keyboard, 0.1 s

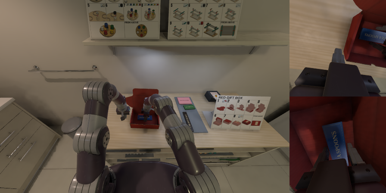R 6 784 529, -10 99 1, 4 0 100, 59. L -164 683 468, 0 99 11, 100 0 -2, 0. Base. Camera 801, 0 69 72, 100 0 0

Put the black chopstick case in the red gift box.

R> r5
